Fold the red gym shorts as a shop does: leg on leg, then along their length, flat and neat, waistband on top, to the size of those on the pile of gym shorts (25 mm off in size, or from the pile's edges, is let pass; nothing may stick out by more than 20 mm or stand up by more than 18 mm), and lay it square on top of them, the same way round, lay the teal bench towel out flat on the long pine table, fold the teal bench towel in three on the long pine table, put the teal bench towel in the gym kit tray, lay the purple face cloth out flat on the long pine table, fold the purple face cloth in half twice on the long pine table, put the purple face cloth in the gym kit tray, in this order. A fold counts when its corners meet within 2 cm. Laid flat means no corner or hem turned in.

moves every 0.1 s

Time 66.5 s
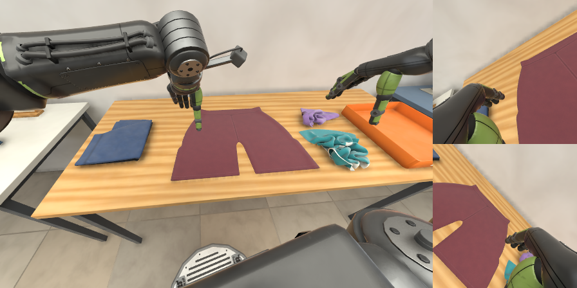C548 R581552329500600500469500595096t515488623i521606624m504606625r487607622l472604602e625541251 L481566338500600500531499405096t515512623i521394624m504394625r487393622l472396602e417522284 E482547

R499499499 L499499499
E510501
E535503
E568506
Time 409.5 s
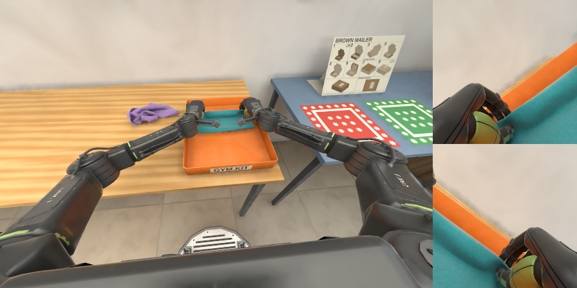C552 R528621394481583553482445581006t517540622i521561626m504560625r488555622l473556609e597581297 L481621390509583555498556417009t516461622i521437625m504437625r488441622l472440609e415590294 E495552

R500506497499500499500 L500506497499500500500
hold
hold
R499499499 L499499499
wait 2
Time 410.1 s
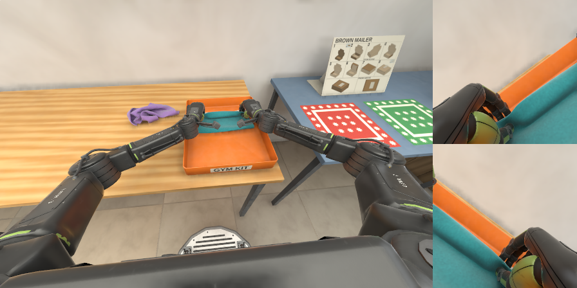C552 R528623394482584552482445582006t517540622i521561626m504560625r488555622l473556609e597582297 L481623389509583555498555416009t516461622i521437625m504437625r488441622l472440609e415590294 E495552

R499500500496500500500e498491506 L499501500496500500500
R499501500493500499500e497484510 L499502500492500500500
R499501501491500498500 L500501501491500500500
R499502501490500498500t500513495 L500501501490500500500
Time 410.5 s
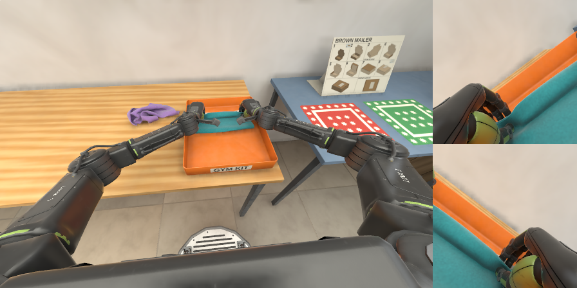C552 R528624394483588544481453586006t517540622i521561626m504560625r487555622l473556609e596577300 L481624390508588547498547412009t516461622i521437625m504437625r488441622l472440609e416588296 E495552

R499502501490500498500t500511496i500489497m500496499 L499501501490500500500
R499502501491500498500i500490497 L499501501490500500500
R499503501491500498500t499507498i500492498m500497500r500501500l500502500 L499502502491500500500
R499503501490500498500t499499500i500498499m500501500r500505500l500506500 L499502502491500500500
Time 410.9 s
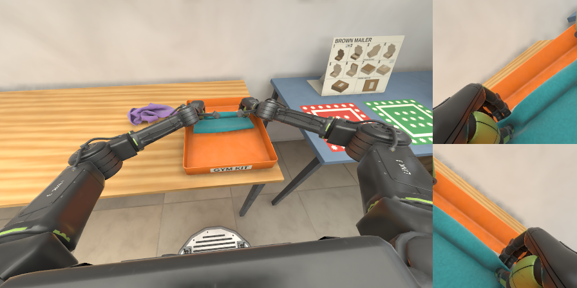C552 R528624395486594532480465592007t517538623i521560626m504559625r487555622l473557609e594570304 L481624390508594534497534406009t516461622i521438625m504437624r488441622l472440609e418583299 E495552

R499503501491500498500t498494501i500501500m500503501r500507500l500508500 L499503502492500500500t500492497i499507498m500504499r500500499l500499500e506489507
R498504502493500499500t498491501i500505500m500506501r500509499l500508500 L499503502493500501500t499502501i499501500m500500501r500496500l500495500
R498504502494500499500t498492501m500505501r500508499l500506500 L498503503493500501500t499509502i500498501m500498501r500494500l500493500
R498503502494500499500t498491500i500505499m501506500r500509499l500505500 L498503503493500500500t499512502i500494501m500495501r500491500l500492500
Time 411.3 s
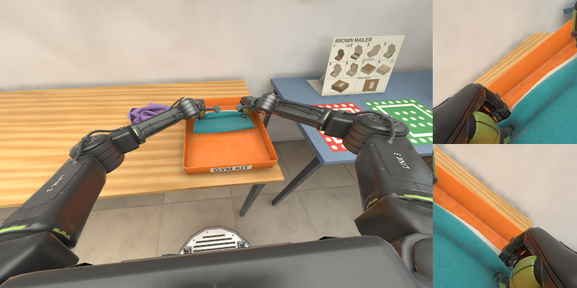C552 R528625396488597522479476595019t515531624i521566626m504564625r487564621l473566609e591566307 L481625391508597524497524403013t516465623i521437625m504437625r488438622l472436609e421579301 E495552

R499502502494500498500t499491500i500504499m501506500r500507500l500504500 L498503503494500500500t498512501i500494500m500495500
R499501502494500498500t499489500i500505499m501507500r500508500l500505500 L498502503494500500500t498512501i500494500m500494500r500494500l500495500
R499501503494500499500t499489501i500505500m500506500 L498502502494499500500t498513501i500494500m500494500r500495500l500496500
R499501503494500499500t499488501i500506500m500507500r500506500l500505500 L498502502494499501500t498515501i500493500m500492500r500493500l501494500
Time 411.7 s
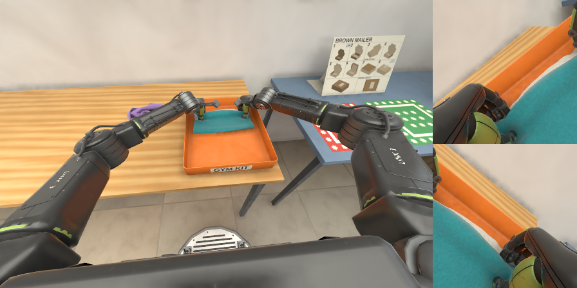C552 R528625397490599514479484597032t515524624i521571625m505571625r487573621l473571609e587564309 L481625393508599515497515401028t516473624i521430625m504430625r488430622l472429609e424577303 E495552

R499501502496500499500t499489500i500505500m500506500r500504501e490495506 L498502502496500501500t498514500i500497500r500496500
R499501502497500499500t500488500i500507500m500507500r500506501l500505500 L499502502497500500500t498516500i500497500m500495500r500496500l500495500
R499501502497500499500 L498501502498500500500t498515500i500499500m500499500r500499500
R499501502t500490500i500506500m499506500r500505500l500505500 L498501502498500500500t498516500i500497500m500498500r500497500l500495500
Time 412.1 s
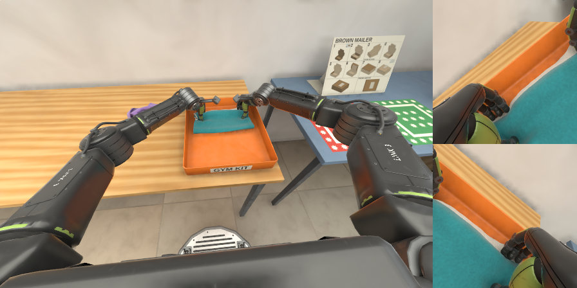C552 R527625398491599508479490597049t515515624i521579625m505578625r488579622l473576609e584562311 L480625394507599510497510401043t516482624i521425625m504424625r487425622l472423609e428575304 E495552

R500501502498500499500t500493500r500501500 L499502502498500500500
R500501502498500499500t500496500i500503500m499504500r500495500l500499500 L499502501498500500500t498514500i500495500m500496500r500495500l500495500
R499500502498500499500t499500500i500501500m500501500r500496500l500499500 L498502501498500500500
R499500502498500500500t499500500r500501500l500503500 L498502501498500500500t498513500i500495500m500496500r500495500l500496500
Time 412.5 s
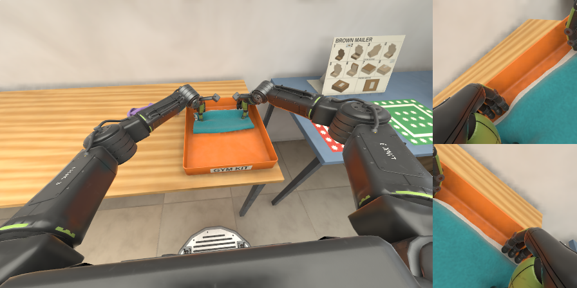C552 R527626399492600505479494597057t515511624i521582625m504582625r488577622l473578609e581562312 L480626395508600506497507400054t515490624i521421625m504420625r487420622l472418609e430574305 E495552

R500499501498500500500r500506500l500507500 L499501500498500501500m500497500
R499499500498500499500t500501500 L499501500498500501500
R500497500 L499499499t499506500i500501500m500501500r500503500l500503500
R500494499501500500500 L498496498501500500500t500494500i500504500m500503500r500506500l500507500
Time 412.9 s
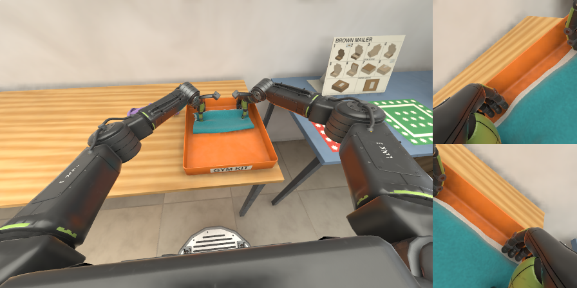C552 R527626400493600502479497598057t515510624i521582625m504582625r487583622l472584609e579562313 L480625396507600503497503400062t514495624i521418625m504418625r487418622l472416609e433573305 E495552

R500490498502500500500t499502501 L498492497502500500500t501484500i500508500m500504500r500506500
R499487498502500500500 L499488497503500500500t501477498i500510499m500505499
R499486498502500501500t499500500 L499485498t501483498i500508499m500505499r500504500l500503500
R499485497502500501500 L499485498502500500500i500506499m500507499r500507500l500507500
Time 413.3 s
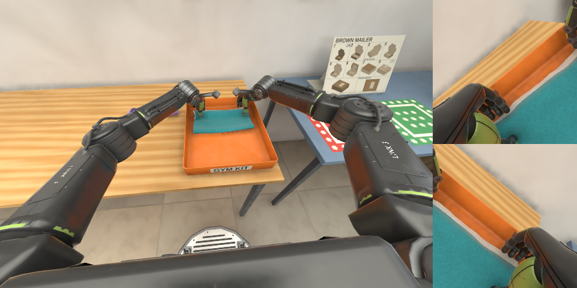C552 R527621400492600504479494598055t515512625i521582625m504582625r487583622l472584609e582560312 L480621395507600506497506400035t515476623i521428625m504424625r487424622l472423609e430572305 E495552

R499485496502500500500t500499500 L500485497t500513501i500489501m500494501r500493500l500492500
R499484495 L500484496501500500500t499515502i500488501
R499483494501500500500 L499483495502500499500
R500482494 L499482493
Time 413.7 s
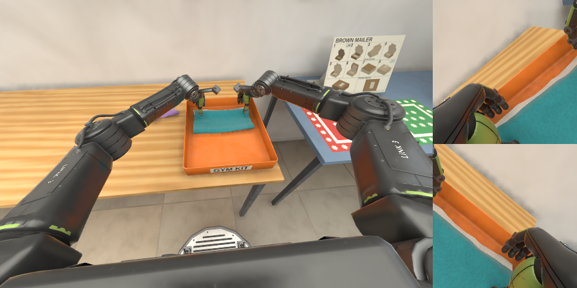C552 R527615398492599507479492597056t514511625i521582625m504582625r487583622l472584609e584558311 L480615394507599508497508400054t515487624i521418626m504418626r487418622l472415610e427570305 E495552

R500482492501500500500 L500481492501500500500
R499481491e507489497 L501480491501500500500e493490501
R500480490501500501500 L500480490501500500500
R500480490 L500480490501500500500
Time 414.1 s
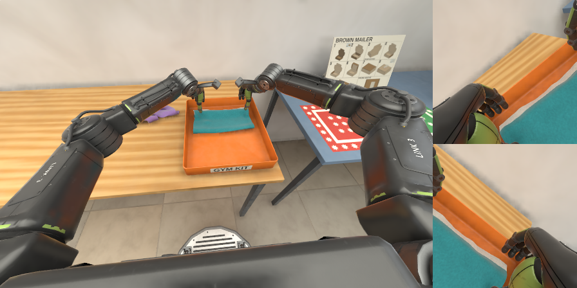C552 R528607395491599508479490597056t514511625i521582625m504582625r487583622l472584609e588553309 L480607391507599510497510401056t515489625i521418625m504418626r487417622l472415609e423567305 E495552

R500487493501500500500 L500487494
hold
R499499499 L499499499
hold
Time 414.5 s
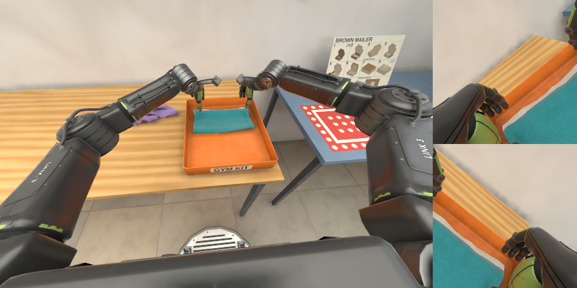C552 R528604394491599509479489597056t514511625i521582625m504582625r487583622l472584609e590552308 L481604390507599510497510401056t515489625i521418625m504418626r487417622l472415609e422566305 E495552

hold
hold
R499498498 L499498498
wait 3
R500504501497500500500 L498504500498500500500
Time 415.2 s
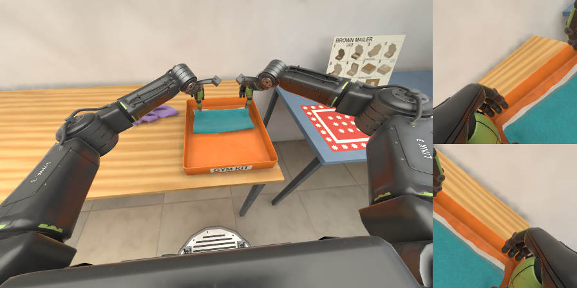C552 R528604394491599509479489597056t514511625i521582625m504582625r487583622l472584609e590552308 L480604389507599510497510401056t515489625i521418625m504418626r487417622l472415609e422566305 E495552

R501509504495500499500 L497510502495500500500
R500513505493500499500 L497514503493500499500
R501514506492500499500 L497515503492500499500
R501514506492500499500 L496515503491499499500
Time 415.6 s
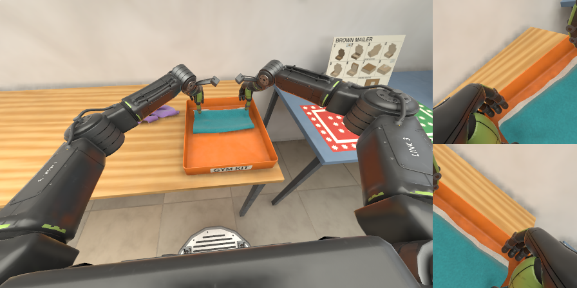C552 R528610396492600499479500598056t514511625i521582625m504582625r487583622l472584609e585554311 L479610391508600501497501400056t515489625i521418625m504418626r487417622l472415609e426567305 E495552

R501515505492501499500 L497515503491499500500
R501515502492501499500 L498515501492500500500
R500513501494500499500 L499514500494500500500
R500512499497500499500 L498513499
